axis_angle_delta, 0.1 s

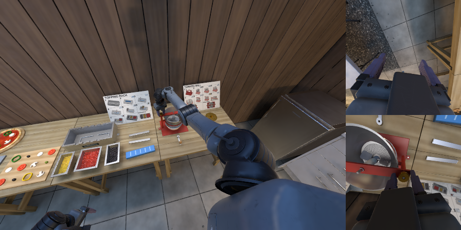R 467 -696 1019, 0 0 -100, 66 76 0, 38. L 569 59 1015, 0 0 -100, 0 -100 0, 94. Base. Head -74 48. Camera 182 -76 1749, 19 -64 -74, -96 -28 0

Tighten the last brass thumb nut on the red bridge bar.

right position: 0.0 0.0 0.0; rotation: 0.15 -0.06 -0.99 0.1; gripper: 3.3
left position: 0.0 0.0 0.0
base: 0.0 0.0 0.0
head: 0.1 0.0
